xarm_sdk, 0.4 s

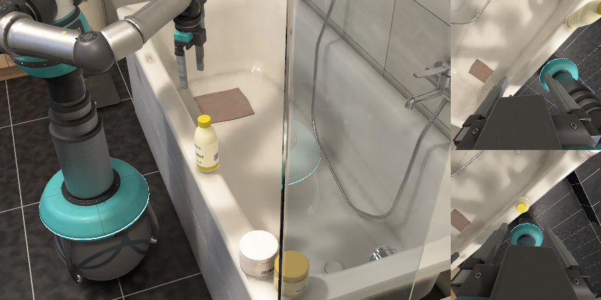R 399 43 901, 0 0 -100, 0 -100 0, 80. L 269 298 868, 0 0 -100, 0 -100 0, 80. Camera 1058 -1075 1727, -35 68 -64, 90 43 -4
right.set_servo_cartesian([398.6, 42.6, 901.1, -180.0, 0.0, 0.1])
right.set_gripper_position(850)
left.set_servo_cartesian([268.7, 297.7, 867.7, 180.0, 0.0, 0.1])
left.set_gripper_position(850)

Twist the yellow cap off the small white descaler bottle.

right.set_servo_cartesian([398.7, 42.5, 892.2, -180.0, 0.0, 0.1])
left.set_servo_cartesian([268.8, 297.7, 858.7, 180.0, 0.0, 0.1])
